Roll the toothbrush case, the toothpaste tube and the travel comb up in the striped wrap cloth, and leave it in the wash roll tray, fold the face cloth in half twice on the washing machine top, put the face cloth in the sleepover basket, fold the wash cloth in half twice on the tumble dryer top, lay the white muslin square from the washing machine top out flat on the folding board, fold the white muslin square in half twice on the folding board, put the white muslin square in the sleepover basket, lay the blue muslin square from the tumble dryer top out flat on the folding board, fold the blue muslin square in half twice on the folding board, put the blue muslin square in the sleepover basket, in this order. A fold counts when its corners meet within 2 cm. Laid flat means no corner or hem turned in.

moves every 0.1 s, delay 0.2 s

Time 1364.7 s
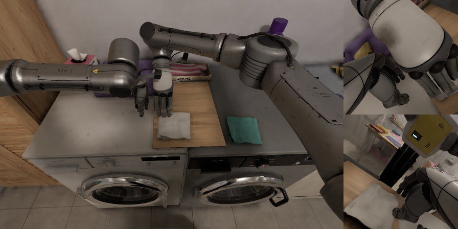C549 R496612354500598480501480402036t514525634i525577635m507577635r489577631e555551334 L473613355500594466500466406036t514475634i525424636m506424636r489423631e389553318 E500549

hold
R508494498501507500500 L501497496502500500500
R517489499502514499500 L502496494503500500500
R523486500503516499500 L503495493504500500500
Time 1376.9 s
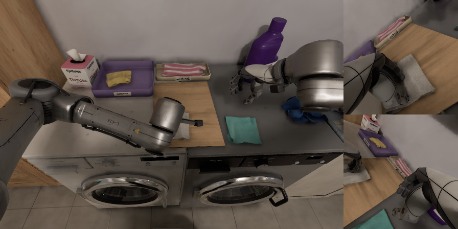C549 R558595354495599509452490587036t514525634i525577635m507577635r489578631e645533276 L501630346500600499500499400036t514475634i525424635m506423635r489423631e412574326 E500549

Lt501491499i500504499m500502500r500506500
L499503498500500500500t501485497i499508498m500504499r500505500
L499503498t501483496i499510498m500506499r500504500
L499503498501500500500t501487496i499508498
Lt500491497i500506498m500504499r500503500
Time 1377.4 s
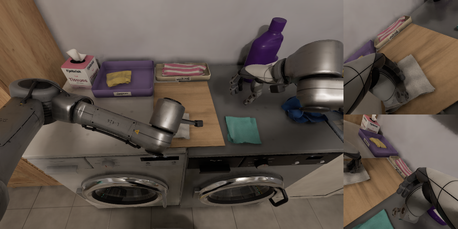C549 R558595354495599509452490587036t514525634i525577635m507577635r489578631e645533276 L501630346500600499500499400025t516468633i525428635m506426635r489429631e412574326 E500549

L499502497t499495498i500505499r500503500
L499502497500500500500t499498500i500502500
Lt499501501m500501501
Lt498502502i500500501r500501500
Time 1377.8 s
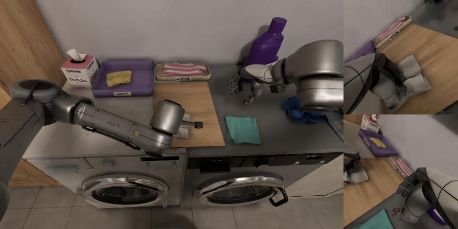C549 R558595354495599509452490587036t514525634i525577635m507577635r489578631e645533276 L501631345500600501500501400008t518457630i524435633m506430633r489432631e412575326 E500549

Lt498504502r500502500
Lt498505502i500499501
L499503498m500501501r500503500
Lt499505502i501499501
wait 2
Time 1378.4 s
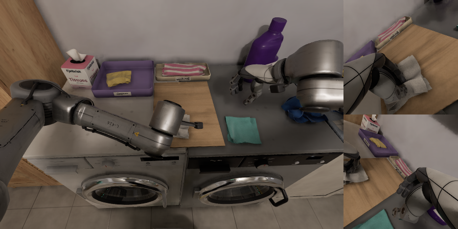C549 R558595354495599509452490587036t514525634i525577635m507577635r489578631e645533276 L501630345501600501500501400010t517459632i524435634m506432635r489436631e412575326 E500549

Lm500501500r500502500
L499503498500500500500t499505501
L499503498502500500500
L499503497503500500500
L499503497504500500500
L499503498503500500500
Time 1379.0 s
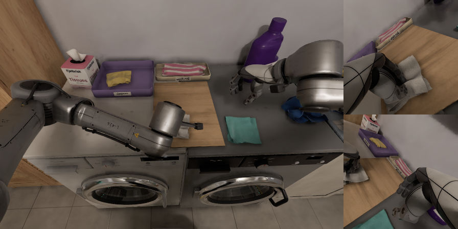C549 R558595354495599509452490587036t514525634i525577635m507577635r489578631e645533276 L501630345501600503500503400010t517460633i525435635m506432635r489438631e412575326 E500549

hold
L499504498
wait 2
L499503499
hold
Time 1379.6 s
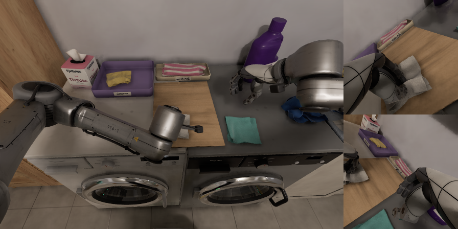C549 R558595354495599509452490587036t514525634i525577635m507577635r489578631e645533276 L501630345501600506500506400010t517460632i525434635m506432635r489438631e413576326 E500549

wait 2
L499503498501500500500t499506502i500499500r500499500
L499503497r500495500
L499503496501500500500m500501500
L499503495501500500500t499507502m500500501r500498500
L499504495t499506502r500501500
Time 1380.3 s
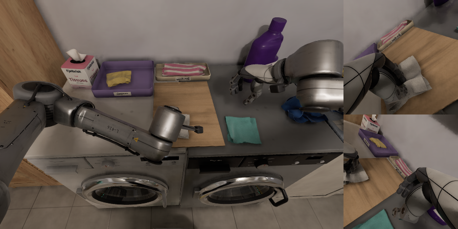C549 R558595354495599509452490587036t514525634i525577635m507577635r489578631e645533276 L501630345501600507500507400011t517460632i525433635m506432635r489436631e413576326 E500549

L499504495501500500500t499499500i499504499m500502499r500504500
Lt500492498i499508498m500505498
Lt500489496i499509497m500506498
Lt500491497
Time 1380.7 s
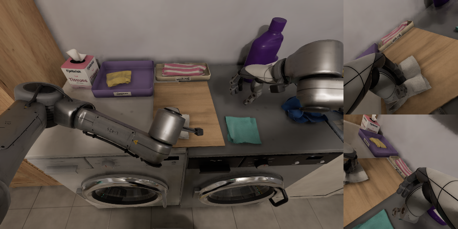C549 R558595354495599509452490587036t514525634i525577635m507577635r489578631e645533276 L501630344501600509500509400009t517458632i525434635m506432636r489435631e413577325 E500549

Lt500493498r500502500
Lt500494498i499506498m500504499
L500503498t500488495i499509497m500506498
Lt501487495i499510497
Lt501487495
Lt501487495
Lt501486495m499506498r500501500
Lt501486495i498510497
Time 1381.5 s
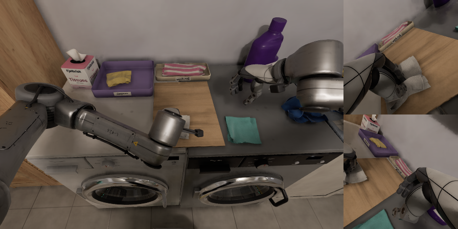C549 R558595354495599509452490587036t514525634i525577635m507577635r489578631e645533276 L501630344501600509500509400002t518454632i525437635m506435635r489439632e413577325 E500549

Lt501486494i498511496r500502500
Lt501486494m500507497
Lt501486494
L499499499500500500500t501486494
Lt501486494
L499498499t501486494
L499496499t501487494
L499493500t501487494
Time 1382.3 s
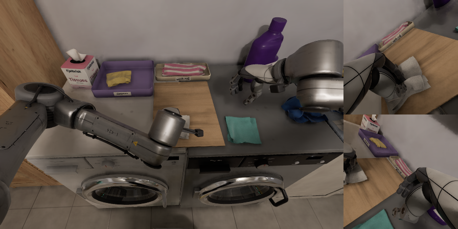C549 R558595354495599509452490587036t514525634i525577635m507577635r489578631e645533276 L501630344501600510500510400001t518453631i524437635m507435635r489440632e413577325 E500549

L500491500501500500500t501487495
L500491500t501487495
L500491499501500501500t501487495
L499492500t501487494i499511496
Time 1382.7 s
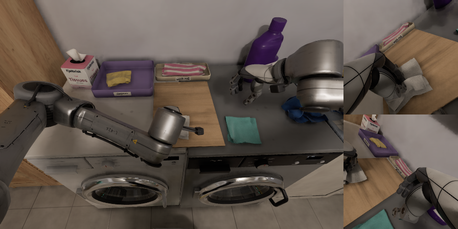C549 R558595354495599509452490587036t514525634i525577635m507577635r489578631e645532276 L501628344501600510500510400000t518453631i524437635m507436635r489440632e413576325 E500549

L499494500501500500500t501487494
Lt501487494
Lt501487494
Lt501487495
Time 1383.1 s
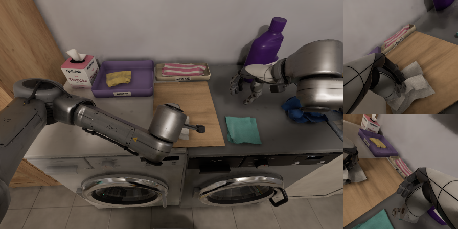C549 R558595354495599509452490587036t514525634i525577635m507577635r489578631e645532276 L501625344500599511500511401000t518453631i525437635m507436635r489440632e414575326 E500549

Lt501487495
L499501498t501487494
L499504498499500500500t501486494m500506498r500501500
L499505498498500500500t501487494
L500506499498500500500t501487494
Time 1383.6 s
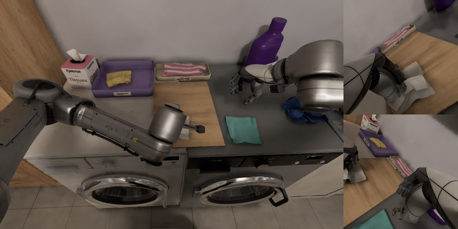C549 R558595354495599509452490587036t514525634i525577635m507577635r489578631e645532276 L501625344500599511500511401000t518453631i525437635m507436635r489440632e414575326 E500549

L500505498498500500500t501486494
L500505498498500500500t501486494
L499505498498500499500t501486494e499499500
L499505498t501486494e498499500
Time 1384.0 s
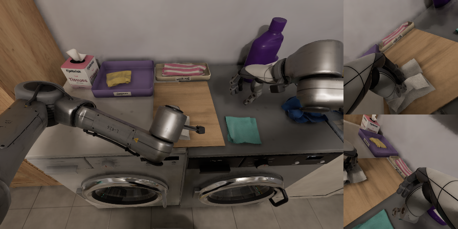C549 R558595354495599509452490587036t514525634i525577635m507577635r489578631e645532276 L501628344500600508500508400000t518453631i525437635m507436635r489441632e414576326 E500549

L499504498499500500500t501486494e499502499
Lt501486494e500500500
Lt501486494
Lt501486494
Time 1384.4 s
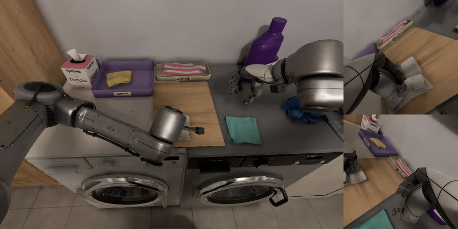C549 R558595354495599509452490587036t514525634i525577635m507577635r489578631e645533276 L502630343500600506500506400000t518453631i525437635m507436635r489441632e413577325 E500549

Lt501486494
Lt501486494
Lt501486494
L499501499t501486494
Lt501486494
Lt501486494
L499501499t501486494
Lt501486494
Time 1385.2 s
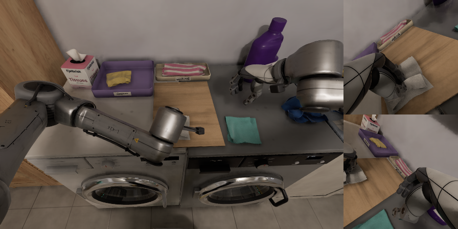C549 R558595354495599509452490587036t514525634i525577635m507577635r489578631e645533276 L501630343500600506500506400000t518453631i525437635m507436635r489441632e414576326 E500549

Lt501486494
Lt501486494
Lt501486494
Lt501486494i498511496
Lt500490496i498509497m499505498r500499500
L499501498t499499500i499504499m499503499r500497500
L499501497t498510502i500496500m500497500r500492500
L499501497t498509503i501498501m500499501r500495500
L499501497499500500500t498513502i501494501m500495501r500494500
L499501496t498510502i500497501m500498501r500499500
L499501496t498514501i500494500m500494500r500496500
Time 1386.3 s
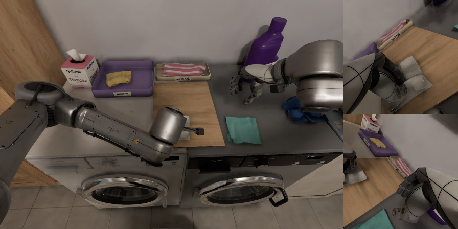C549 R558595354495599509452490587036t514525634i525577635m507577635r489578631e645533276 L501630343500600506500506400008t517459633i525435635m506435635r489434632e414577326 E500549

L499501496t498510502i500499500m500499500r500500499
Lt498513501i500498500m500497500r500496500
L499502497m500499500r500498500
L499502496t498513501i500496500m500496500r500495500
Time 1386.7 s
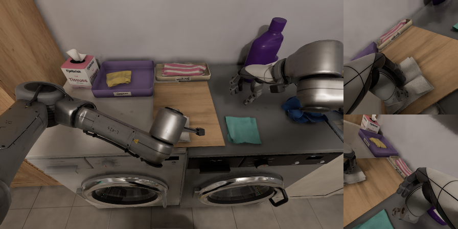C549 R558595354495599509452490587036t514525634i525577635m507577635r489578631e645533276 L502630342500600505500505400021t516468634i525431636m506431636r489432631e414577326 E500549

L498502496t498509501i500499500m500499500r500498500
L498502496t498511501i500496500m500496500r500496500
L498502496t499508500i500499500m500499500r500499500
L499503496t498510500i500495500m500496500r500496500
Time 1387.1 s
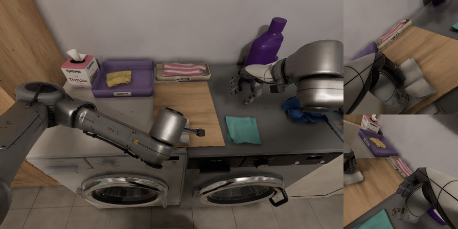C549 R558595354495599509452490587036t514525634i525577635m507577635r489578631e645533276 L502630341500600505500505400030t514474634i525428636m506428636r489427631e414577326 E500549

L499503496t498510500i500495500m500495500r500495500
hold
L499502498500500500500t499508500
Lt499506500
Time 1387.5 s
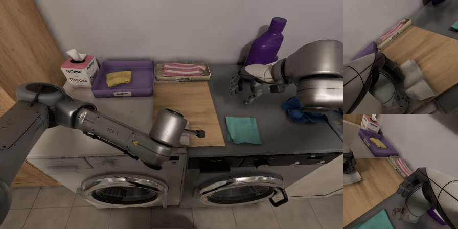C549 R558595354495599509452490587036t514525634i525577635m507577635r489578631e645533276 L502630340500600505500505400041t514480634i525423636m506423636r489422631e414577325 E500549

Lt499506500
L498502498t500495500i500503499m500502499r500503500
Lt501489499i499506499m500503499r500507500
L499499499500500500500t501484498i499508499m500505499
L499494499t501486498
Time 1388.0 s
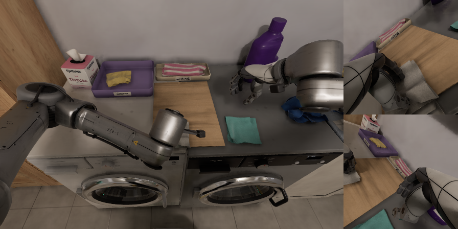C549 R558595354495599509452490587036t514525634i525577635m507577635r489578631e645533276 L502630340500600504500504400044t513482634i525422635m506422635r489422631e414577325 E500549

L499487498500500499500t499503501i501495501m500498501r500499500
L499484500i501492501m500495501r500493500
L499501499500500500500
hold
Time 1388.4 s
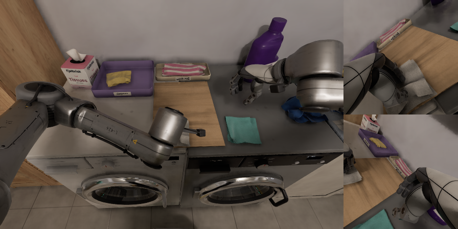C549 R558595354495599509452490587036t514525634i525577635m507577635r489578631e645533276 L502628339500600503500503400026t515469632i524428635m506426635r489428631e414576326 E500549

hold
hold
hold
L499491501
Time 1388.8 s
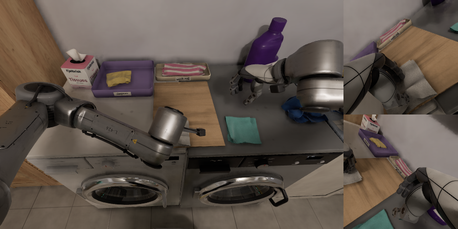C549 R558595354495599509452490587036t514525634i525577635m507577635r489578631e645532276 L502628339500600503500503400040t514477634i525422636m506421636r489421631e414577325 E500549

L500484503
L500483507
L499486511499500500500e499485504
L499491515
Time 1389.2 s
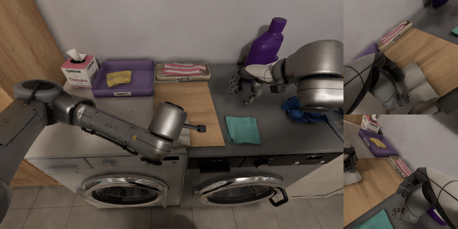C549 R558595354495599509452490587036t514525634i525577635m507577635r489578631e645532276 L502624340500600503500503400040t514477634i525422636m506421636r489421631e414575326 E500549

L499495517499500500500
L498497519499500500500
L497497519
L497496519499500500500
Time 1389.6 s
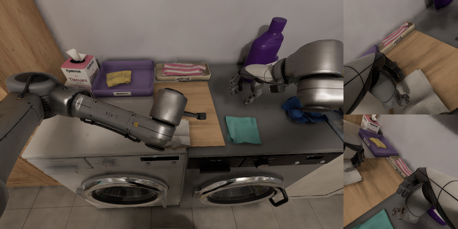C549 R558595354495599509452490587036t514525634i525577635m507577635r489578631e645532276 L502621347500600501500501400040t514477634i525422636m506421636r489421631e413571327 E500549

L498496518
L498497511
hold
L499499499
